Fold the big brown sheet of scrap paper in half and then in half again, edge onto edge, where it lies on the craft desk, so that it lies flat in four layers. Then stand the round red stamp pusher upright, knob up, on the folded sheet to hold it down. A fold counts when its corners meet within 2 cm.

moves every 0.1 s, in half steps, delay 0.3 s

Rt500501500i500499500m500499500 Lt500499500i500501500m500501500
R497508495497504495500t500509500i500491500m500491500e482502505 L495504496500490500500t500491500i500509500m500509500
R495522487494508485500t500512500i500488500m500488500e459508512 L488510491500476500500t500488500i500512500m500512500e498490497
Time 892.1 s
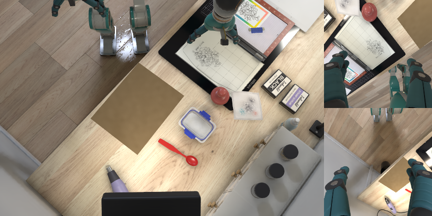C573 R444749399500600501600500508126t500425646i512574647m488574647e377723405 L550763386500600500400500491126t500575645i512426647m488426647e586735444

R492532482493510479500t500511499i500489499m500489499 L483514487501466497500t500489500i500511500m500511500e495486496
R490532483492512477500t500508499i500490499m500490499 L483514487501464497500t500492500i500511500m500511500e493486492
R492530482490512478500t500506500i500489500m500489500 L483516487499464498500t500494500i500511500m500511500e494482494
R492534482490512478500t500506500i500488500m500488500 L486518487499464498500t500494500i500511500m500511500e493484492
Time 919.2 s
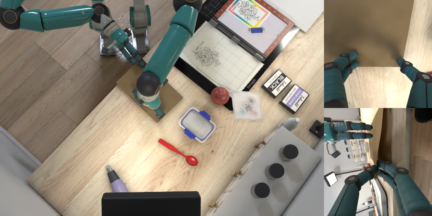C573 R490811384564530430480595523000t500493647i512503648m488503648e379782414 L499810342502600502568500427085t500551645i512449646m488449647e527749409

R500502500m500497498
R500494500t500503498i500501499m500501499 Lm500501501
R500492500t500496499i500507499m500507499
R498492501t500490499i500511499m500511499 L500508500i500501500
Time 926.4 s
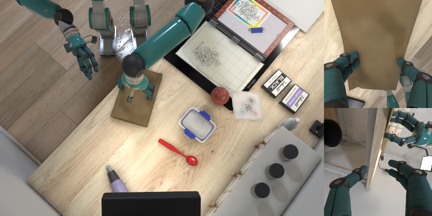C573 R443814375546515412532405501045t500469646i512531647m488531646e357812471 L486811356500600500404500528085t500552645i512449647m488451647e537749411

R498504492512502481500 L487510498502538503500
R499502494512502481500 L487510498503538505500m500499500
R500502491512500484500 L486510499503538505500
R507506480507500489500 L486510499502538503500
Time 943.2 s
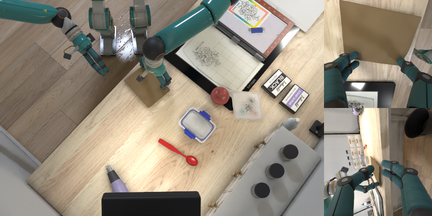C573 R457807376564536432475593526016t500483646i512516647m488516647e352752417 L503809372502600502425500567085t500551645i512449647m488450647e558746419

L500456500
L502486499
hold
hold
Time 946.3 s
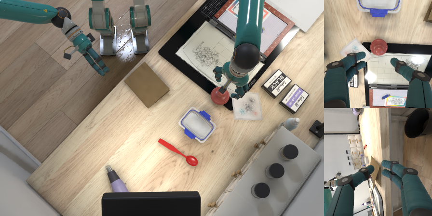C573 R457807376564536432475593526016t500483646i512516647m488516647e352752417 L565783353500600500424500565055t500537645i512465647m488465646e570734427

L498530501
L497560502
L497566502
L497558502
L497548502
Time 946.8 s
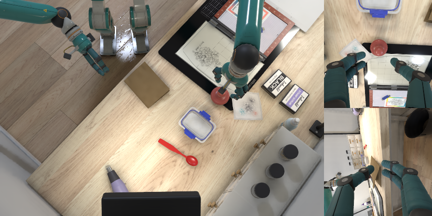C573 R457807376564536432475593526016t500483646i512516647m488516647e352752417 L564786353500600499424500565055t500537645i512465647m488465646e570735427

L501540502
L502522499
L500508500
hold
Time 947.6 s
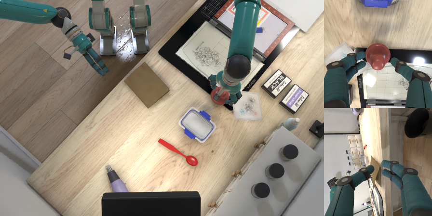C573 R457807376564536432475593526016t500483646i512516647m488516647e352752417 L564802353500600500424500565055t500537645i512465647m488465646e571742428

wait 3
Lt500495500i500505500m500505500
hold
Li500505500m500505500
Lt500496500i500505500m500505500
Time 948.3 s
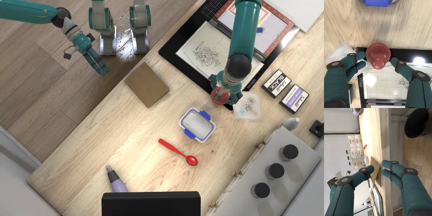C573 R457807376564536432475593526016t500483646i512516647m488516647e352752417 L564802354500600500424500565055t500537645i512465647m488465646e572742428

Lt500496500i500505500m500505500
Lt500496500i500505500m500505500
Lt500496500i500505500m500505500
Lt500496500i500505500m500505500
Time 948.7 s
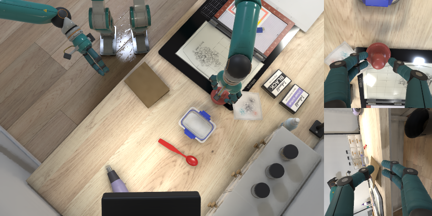C573 R457807376564536432475593526016t500483646i512516647m488516647e352752417 L564802353500600500424500565043t500531645i512471647m488471647e572742428

Lt500496500i500505500m500505500
Lt500496500i500505500m500505500
Lt500496500i500505500m500505500
Lt500501500i500505500m500505500
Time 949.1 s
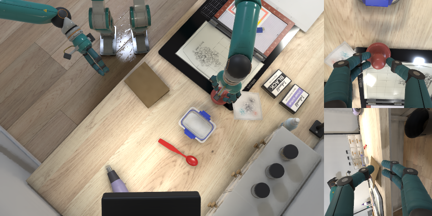C573 R457807376564536432475593526016t500483646i512516647m488516647e352752417 L564802353500600500424500565032t500526645i512477647m488477647e572742428

Lt500498499i500502499m500502499
Lt500493498i500504498m500504498
Lt500488496i500506497m500506497
hold
Lt500490497i500507498m500507498
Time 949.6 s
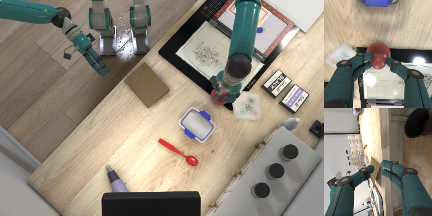C573 R457807376564536432475593526016t500483646i512516647m488516647e352752417 L564802353500600500424500565027t500525645i512481647m488481647e572742428

L498486501e500486496
L494464501
L480444505i500508498m500508498
L454436508
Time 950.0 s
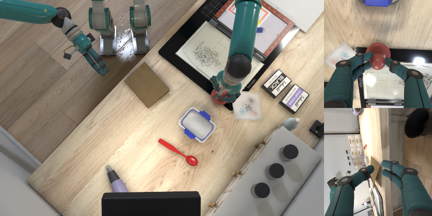C573 R457807376564536432475593526016t500483646i512516647m488516647e352752417 L564801354500600500424500565024t500522644i512481646m488481646e572742428

L432444511
L415464516
L402484518
L397496517
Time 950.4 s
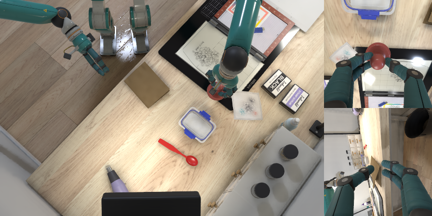C573 R457807376564536432475593526016t500483646i512516647m488516647e352752417 L557789355500600499424500565024t500522645i512482646m488481646e572736428

L395502518
L394504521
L394504519
L395504518
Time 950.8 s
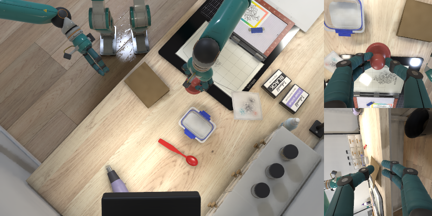C573 R457807376564536432475593526016t500483646i512516647m488516647e352752417 L535786359500600499424501565024t500522645i512482646m488481646e569734426

L395504518
L394504519
L419504516
L465502506
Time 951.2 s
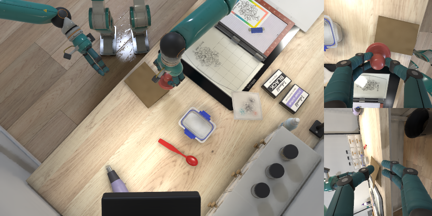C573 R457807376564536432475593526016t500483646i512516647m488516647e352752417 L512787363500600499424500564024t500522645i512482646m488481646e561736420

L494500501
L502500499501500502500
L500500500
hold
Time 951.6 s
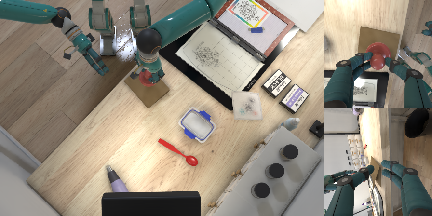C573 R457807376564536432475593526016t500483646i512516647m488516647e352752417 L498788365500600500424500565024t500522645i512482646m488481646e552736416

L500512500
L500532500e504508502
L500544500
L501542502
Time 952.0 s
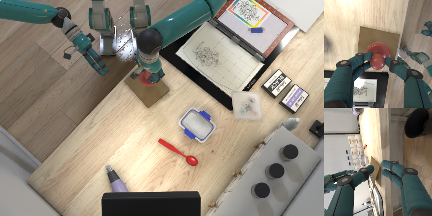C573 R457807376564536432475593526016t500483646i512516647m488516647e352752417 L498788365499600500424500565024t500522645i512482646m488481646e552737416

L501536502
L500526500
L500522500
L500522500
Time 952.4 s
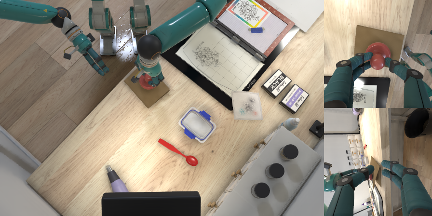C573 R457807376564536432475593526016t500483646i512516647m488516647e352752417 L498797365500600500424500565024t500522645i512482646m488481646e553740416

L500516500
L500508500
hold
L500500500
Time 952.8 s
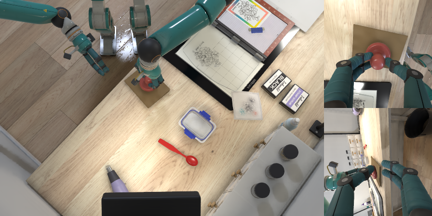C573 R457807376564536432475593526016t500483646i512516647m488516647e352752417 L498802365500600500424500565024t500522645i512482646m488481646e553743416

hold
Lt500495499i500504499m500504499
Lt500500501i500500501m500500501
Lt500501500i500498500m500498500
Lt500502500i500497500m500497500
Lt500504499i500496499m500496499
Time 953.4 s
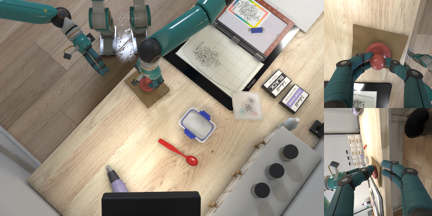C573 R457807376564536432475593526016t500483646i512516647m488516647e352752417 L498803365499600500424500565025t500523645i512482647m488481646e553743416

Lt500508500i500490500m500491500
Lt500513500i500486500m500487500
Lt500509500
hold
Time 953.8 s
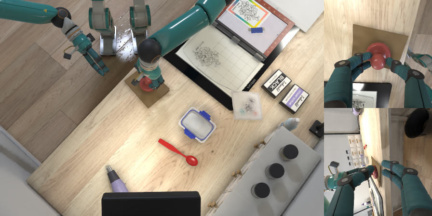C573 R457807376564536432475593526016t500483646i512516647m488516647e352752417 L498803365499600500424500565032t500526645i512478647m488477646e553743416

Lt500501500m500497500
hold
Li500499500
hold
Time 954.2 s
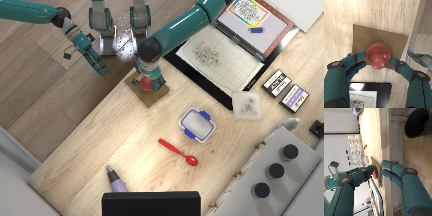C573 R457807376564536432475593526016t500483646i512516647m488516647e352752417 L498803365499600500424500565054t500537645i512465647m488465647e553743416

L500498500
L500494500
L500492500
L500480500
L500460500
L501446502
L502444503
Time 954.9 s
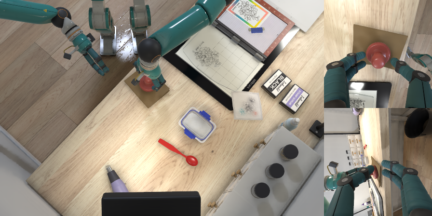C573 R457807376564536432475593526016t500483646i512516647m488516647e352752417 L498802365499600500424500565055t500537645i512465647m488465647e553743416

L506446519
L515448542
L521450562
L525452573
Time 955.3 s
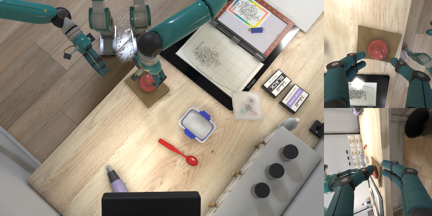C573 R457807376564536432475593526016t500483646i512516647m488516647e352752417 L498791366499600500424500565055t500537645i512465647m488465647e553738416

L526452579
L526452579
L521464562
L510486529
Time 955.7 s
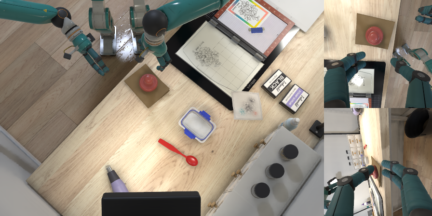C573 R457807376564536432475593526016t500483646i512516647m488516647e352752417 L502780378499600499424500565055t500537645i512465647m488465647e563732422

L501498506
hold
hold
hold
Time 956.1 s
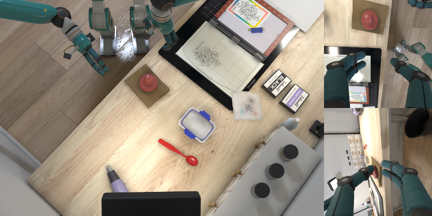C573 R457807376564536432475593526016t500483646i512516647m488516647e352752417 L507773391499600499424500565055t500537645i512465647m488465647e570728428

hold
hold
hold
hold
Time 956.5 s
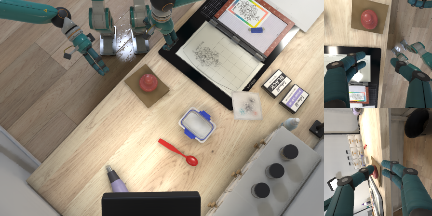C573 R457807376564536432475593526016t500483646i512516647m488516647e352752417 L506773391499600500424500565055t500537645i512465647m488465647e570728428

hold
hold
hold
hold
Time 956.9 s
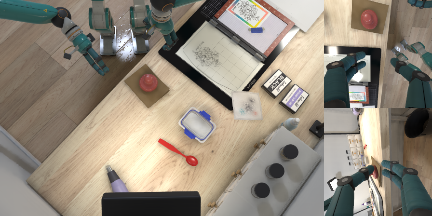C573 R457807376564536432475593526016t500483646i512516647m488516647e352752417 L506773391499600500424500565055t500537645i512465647m488465647e570728428

done
